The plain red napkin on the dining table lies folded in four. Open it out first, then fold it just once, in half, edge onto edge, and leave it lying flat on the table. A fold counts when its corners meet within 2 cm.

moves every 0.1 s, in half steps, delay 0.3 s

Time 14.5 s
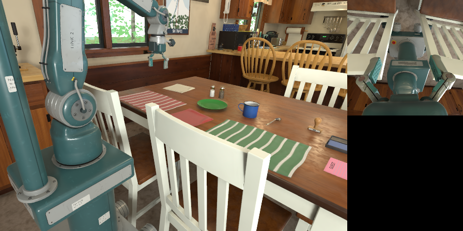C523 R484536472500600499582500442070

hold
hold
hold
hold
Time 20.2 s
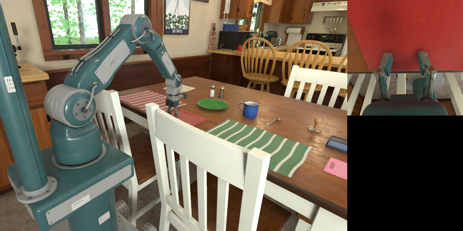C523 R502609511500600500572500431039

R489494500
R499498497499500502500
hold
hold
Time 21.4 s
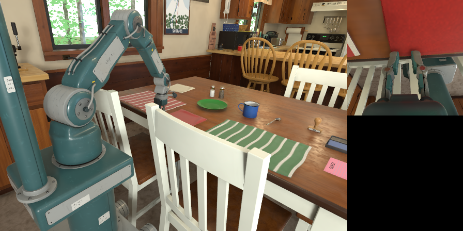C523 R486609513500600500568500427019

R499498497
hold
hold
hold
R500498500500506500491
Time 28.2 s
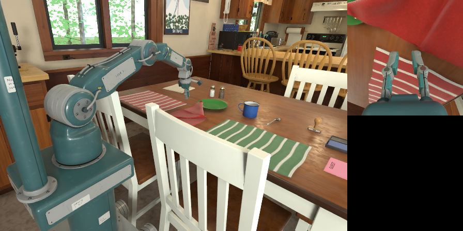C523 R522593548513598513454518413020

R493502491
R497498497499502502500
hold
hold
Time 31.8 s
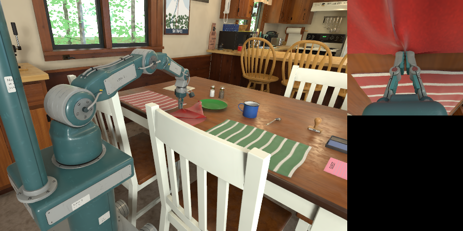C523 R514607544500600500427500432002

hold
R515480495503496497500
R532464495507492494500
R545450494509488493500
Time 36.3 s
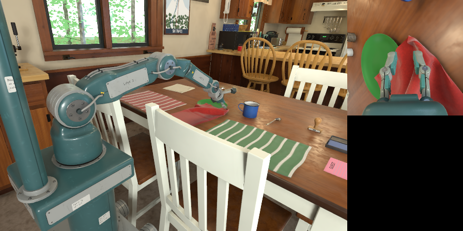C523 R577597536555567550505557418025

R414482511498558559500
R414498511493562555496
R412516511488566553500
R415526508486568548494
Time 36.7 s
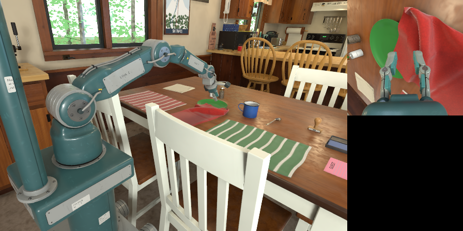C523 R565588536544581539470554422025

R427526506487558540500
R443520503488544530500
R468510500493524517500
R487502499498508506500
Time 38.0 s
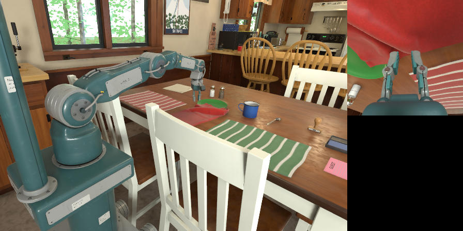C523 R537593540507599508405509470019

R459504480497492501500
R438506472497488501500
R423508466497484503500
R416510463495482502500
R415510460495482502500
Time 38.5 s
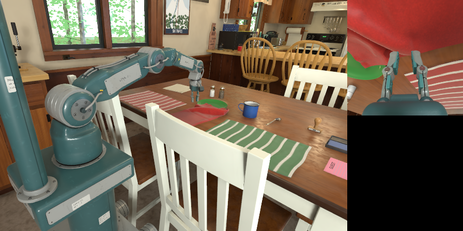C523 R533594538506600507406508467019

R413512459494484504500
R412512461494482504500
R412512461494482504500
R416510461495484502500
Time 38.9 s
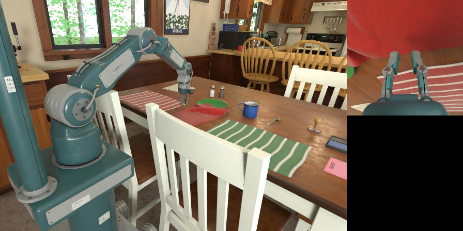C523 R515597530504600505411506455019

R431508469497486503500
R451506477497490503500
R473502487497494501500
hold
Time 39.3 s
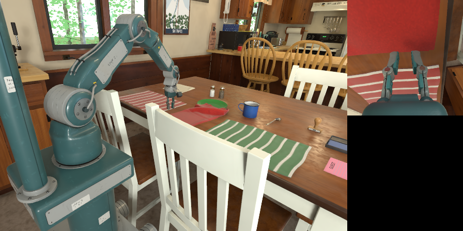C523 R498600522501600502417502445019

hold
hold
hold
hold
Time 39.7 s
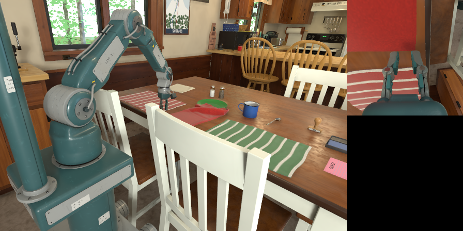C523 R489602518500600500421500439019

R494516509
R488534519
R488536519
R490530513
R495524507
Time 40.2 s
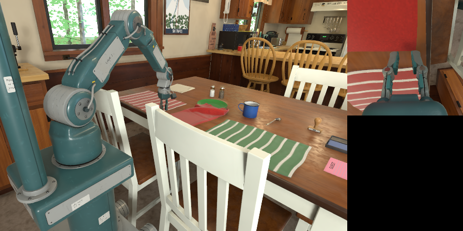C523 R489603519500600500420500439019

R497516501
R499506497
hold
hold
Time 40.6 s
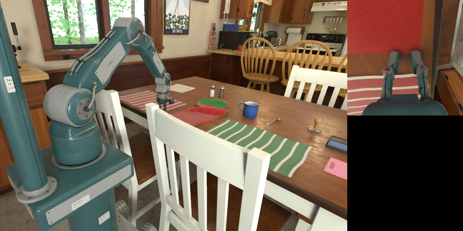C523 R487611523500600499421500439019

R501498498500504500491
R501498498500506500491
R499498497500502500491
R499498497500496500495
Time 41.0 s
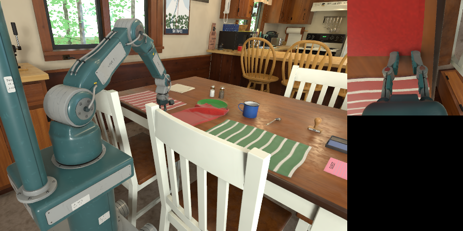C523 R487612523500600500420500440019

R498498499502492501500
R500498500502492501500
R501498498500498500500
R499496497500504500500
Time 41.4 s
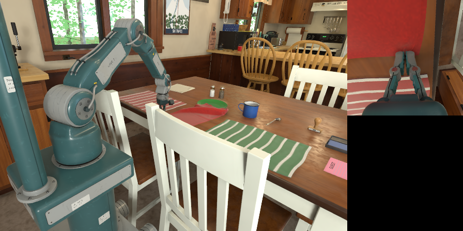C523 R487612523500600500420500440002

R499490497500504500500
R501482498
R500474500
R498470499
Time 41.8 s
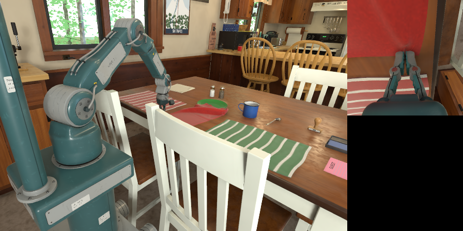C523 R487612523500600500421500439002

R499478497
R501490498
hold
hold
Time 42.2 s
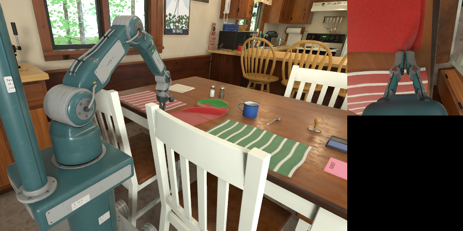C523 R487607523500600500421500439002

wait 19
R510480485503500499500
R521462469503500497500
R531448460505500498500
R533442453506500496500
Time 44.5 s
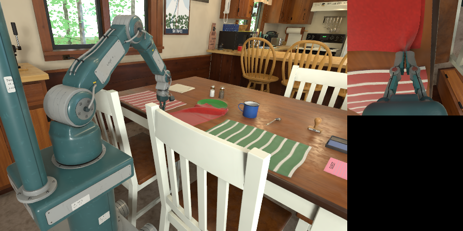C523 R487606523500600500421500439002

R537438450504500495500
R537440448504500495500
R541446445506500496500
R543452444506500496500
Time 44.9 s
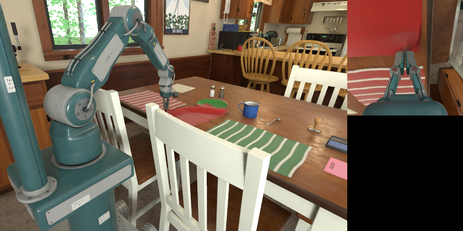C523 R493597515502600504421504439002

R547460441
R548468437499500497500
R550478433
R551484434
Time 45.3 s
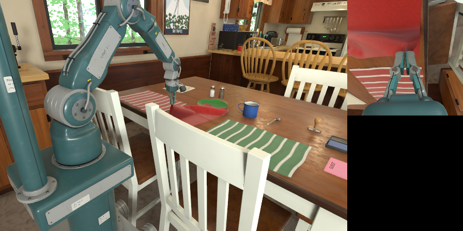C523 R502585503506600508421509440002

R552494432498500499500
R550502432497500497500
R549508435
R547514441498502499500
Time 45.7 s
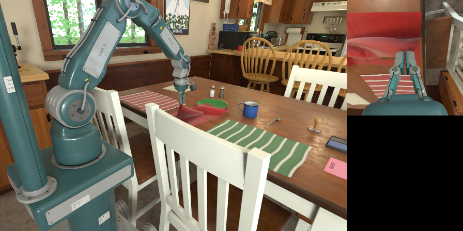C523 R512581491507599508421510440002

R541522445497502503500
R539528449497500503500
R537532450497500503500
R536536452495500502500
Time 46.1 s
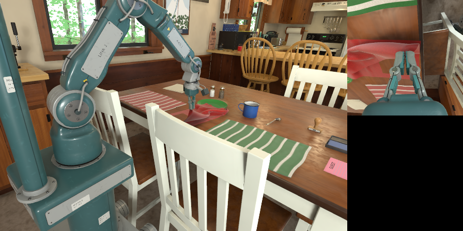C523 R523582476508599507421510440002

R535538454
R533538455497500501500
R531534459497500501500
R524528466497500501500
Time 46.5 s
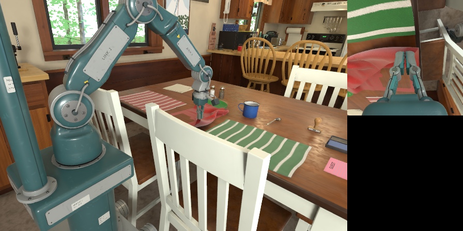C523 R532589465505600504420506440002

R512514481
R503502493500500500500
hold
R498496499
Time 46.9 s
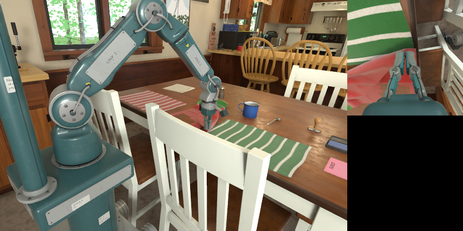C523 R541599455503600502420504440002

hold
hold
R499496502
R499496504
hold
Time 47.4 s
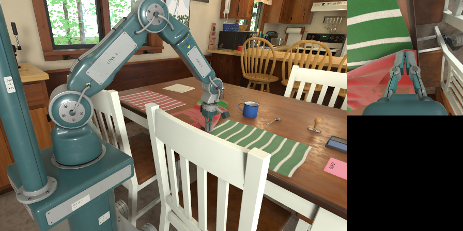C523 R541599454503600502420504440002

hold
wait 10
R498496499500504500524
R498496499500506500500
R498494499500502500500
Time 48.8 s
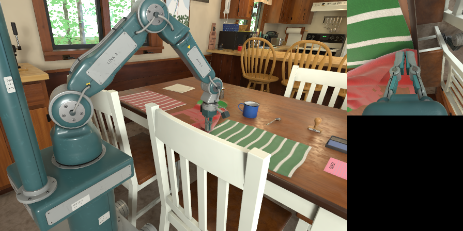C523 R541599455503600502420504440002

R498488499500496500500
R498472499500494500500
R499454504500498500500
R496442526501502498500
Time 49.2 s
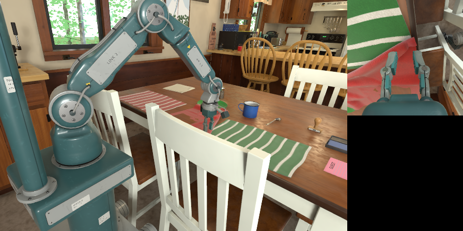C523 R541599455503600502419503441026

R492440553501506498500
R490450575503508499500
R490466591503508499500
R493478596503508499500
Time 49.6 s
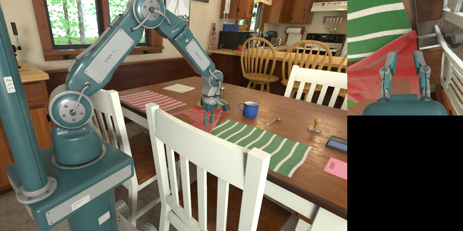C523 R541590457503600502420504440026

R494486597503510497497
R496494597503512499500
R496502599501514503500
R499510596501514503500
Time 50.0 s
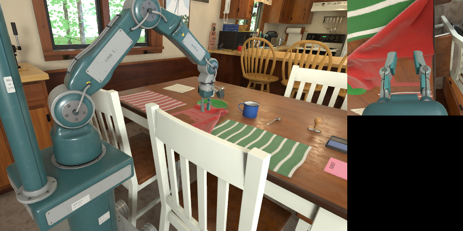C523 R539583474504600503417505444026

R501516597502514501500
R501518595502514501500
R501518595501514503497
R502516593501514503500
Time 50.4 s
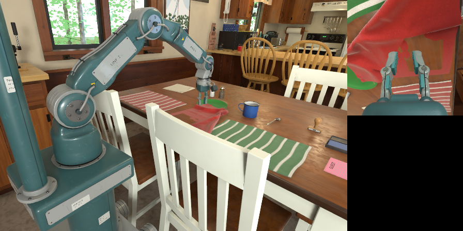C523 R539583499504600503411505454023

R503516587499514502500
R501512574500512500500
R500510556502508501500
R501504530502504501500
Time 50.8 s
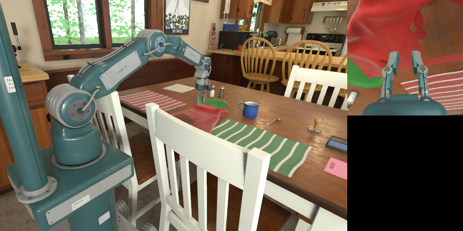C523 R540587518503600503407504463020

R498500510
R498496499
hold
R499498497501498498500
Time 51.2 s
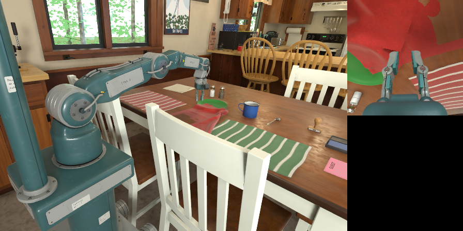C523 R540590533502600502405502470020

R501504503501474496500
R503514508501442492500
R505522510500426489500
R504522512501422487500
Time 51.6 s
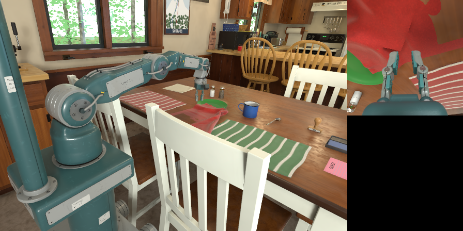C523 R540590533502600502405503470020

R506524511503420488500
R506522511503420488500
R506522511500422489500
R504520512500426489500
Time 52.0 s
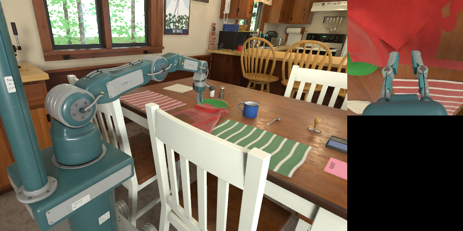C523 R541595536508600506432509427020

R502514507501450492500
R500502500501480496500
hold
hold
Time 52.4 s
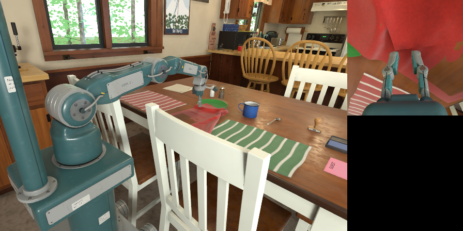C523 R543601539511599512486513402020

hold
hold
hold
hold
R497496497
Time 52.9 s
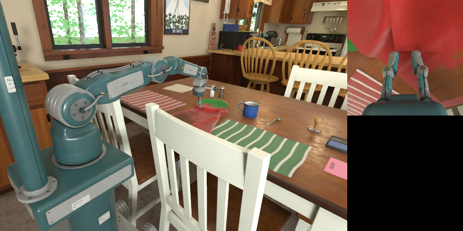C523 R543602539511598513495514401020

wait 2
R499498497
R496504499
R487522501503500499500
R481534503505500498500
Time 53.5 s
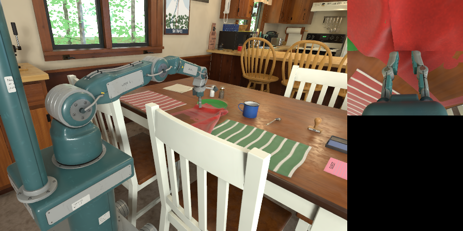C523 R543601539511598513495514401020

R484532502503500497500
R489526500503500497500
R494518500
R498512499500500500500
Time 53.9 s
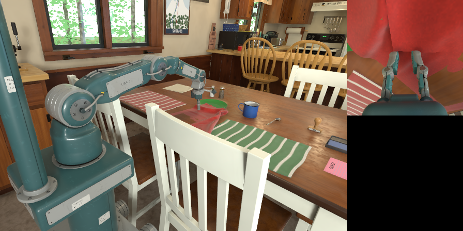C523 R541606540512598515495516401020

hold
hold
hold
R498500499502504501480
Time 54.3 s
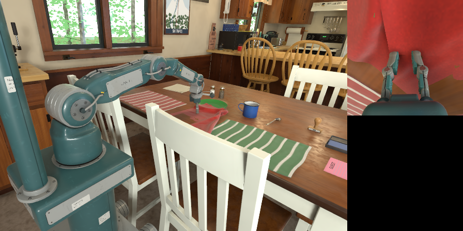C523 R540611540513598516495517402020

R498498499502506501500
R499498497500502500500
R499496497500494500500
R498496499498492499500
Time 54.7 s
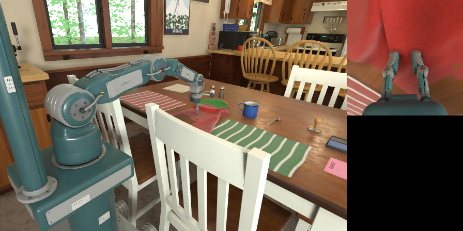C523 R540611540513598516493517402017

R498496499499492497500
R499496497500498500500
R499494497502506501500
R499490497
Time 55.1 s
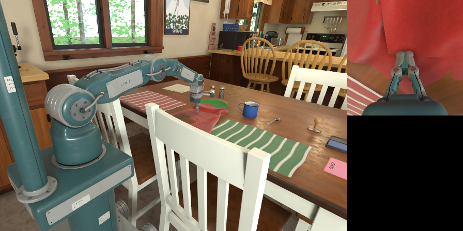C523 R540611540513598516496517401000

R498480499
R499472497
R499468497
R499478497
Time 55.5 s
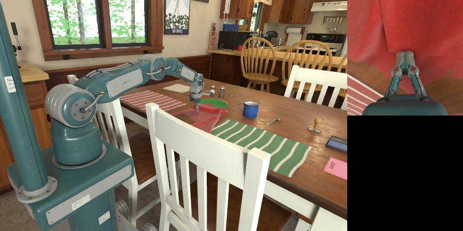C523 R539610540513598516495517402000

hold
hold
R500504500485502483514
R499512502472504468519
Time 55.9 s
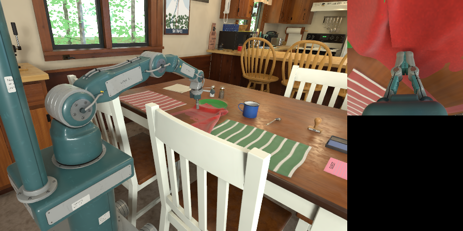C523 R539606540513598516495517402000

R499516504476504469500
R500514500485502479500
R499516497491502490500
R498514499
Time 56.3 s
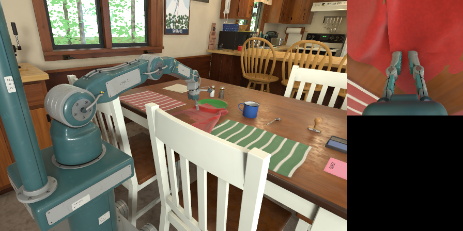C523 R539608541527596503495505400018

R499508497
R499500497
hold
hold
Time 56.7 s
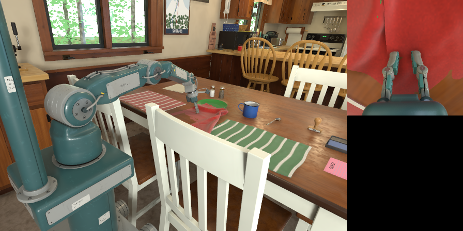C523 R540611541534594498493500400019

R499500497503502499490
R499498497503506499490
R499498497500502500490
R499498497497494501494
R499498497497492501500
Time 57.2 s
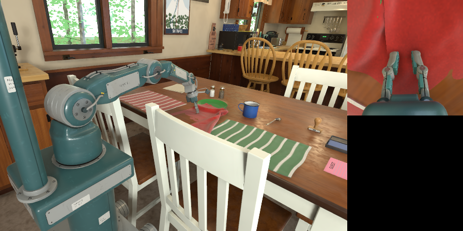C523 R540611541534594498492501400017

R499498497498494499500
R499498497500498500500
R499498497502504501500
R501490498
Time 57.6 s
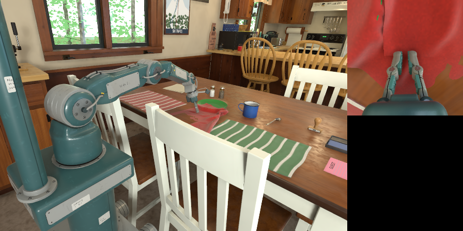C523 R540611541534594498495499400008

R498482499
R498472499
R499468497
R499478497
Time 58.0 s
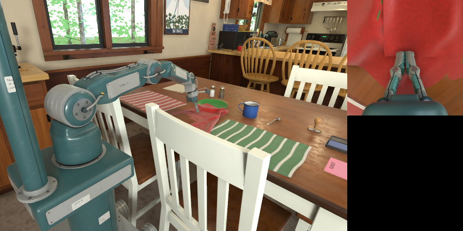C523 R540611541534594498494500400000

R499492497
hold
hold
R504504501500502496521
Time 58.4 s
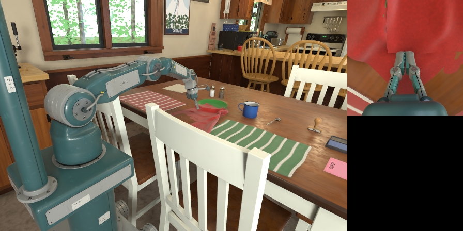C523 R540606541534594498494500400000

R507514505501504492500
R506516502
R502512501
R500512500
R499512497
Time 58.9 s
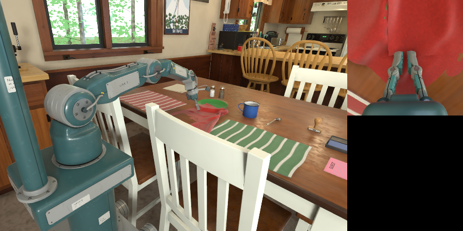C523 R540607541536593497493500400006

R499504497
hold
hold
R499500497500504500490
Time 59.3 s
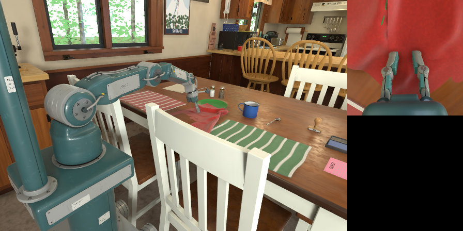C523 R541611542537593497492500400021

R499498497503506499490
R499498497500502500490
R499500497497496501494
R499498497496492500494
R498498495496492499500
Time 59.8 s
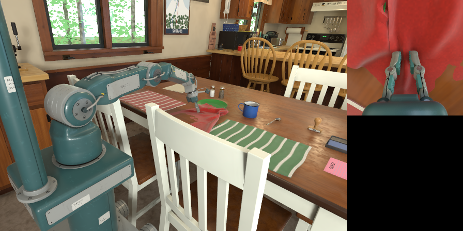C523 R541611542537593497490501401011

R497498497500498500500
R499498497502504501500
R499492497
R499482497
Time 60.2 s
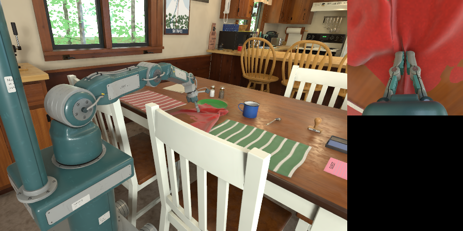C523 R541611542538593497494499400003

R501472498
R499468497
R499476497
hold
